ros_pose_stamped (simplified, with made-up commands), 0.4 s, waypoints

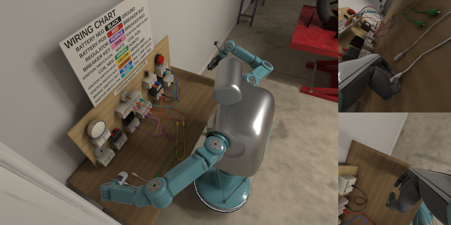R 393 -457 967, 44 80 -41, 9 -49 -87, 10, tips 17 29 107, 18 65 108, 7 43 74. L 495 507 810, 16 4 -99, -25 97 0, 0, tips 18 -35 106, 19 -56 107, 6 -45 63. Base. Camera 15 678 1927, 35 -52 -78, -87 -49 -6
right_pose: {position: {x: 0.3928, y: -0.4574, z: 0.9668}, orientation: {x: -0.836, y: 0.078, z: -0.218, w: 0.497}}
right_gripper: {position: 0.0101}
right_thumb: {thumb_x: 0.0175, thumb_y: 0.0291, thumb_z: 0.1065}
right_index: {index_x: 0.0177, index_y: 0.0651, index_z: 0.1077}
right_middle: {middle_x: 0.0066, middle_y: 0.0432, middle_z: 0.0743}
left_pose: {position: {x: 0.4949, y: 0.5073, z: 0.8096}, orientation: {x: -0.124, y: 0.989, z: 0.009, w: 0.084}}
left_gripper: {position: 0.0002}
left_thumb: {thumb_x: 0.0178, thumb_y: -0.0353, thumb_z: 0.1064}
left_index: {index_x: 0.0186, index_y: -0.0562, index_z: 0.1073}
left_middle: {middle_x: 0.0064, middle_y: -0.0449, middle_z: 0.0629}
base: {forward: 0.0000, left: 0.0000, turn_left: 0.000}

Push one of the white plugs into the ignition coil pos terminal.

right_pose: {position: {x: 0.3925, y: -0.4575, z: 0.9669}, orientation: {x: -0.836, y: 0.078, z: -0.218, w: 0.497}}
right_gripper: {position: 0.0103}
right_thumb: {thumb_x: 0.0181, thumb_y: 0.0286, thumb_z: 0.1061}
right_index: {index_x: 0.0174, index_y: 0.0655, index_z: 0.1076}
right_middle: {middle_x: 0.0066, middle_y: 0.0433, middle_z: 0.0737}
left_pose: {position: {x: 0.4997, y: 0.5065, z: 0.7958}, orientation: {x: -0.124, y: 0.991, z: 0.005, w: 0.055}}
left_gripper: {position: 0.0001}
left_thumb: {thumb_x: 0.0187, thumb_y: -0.0441, thumb_z: 0.1022}
left_index: {index_x: 0.0198, index_y: -0.0486, index_z: 0.1027}
left_middle: {middle_x: 0.0064, middle_y: -0.0450, middle_z: 0.0630}
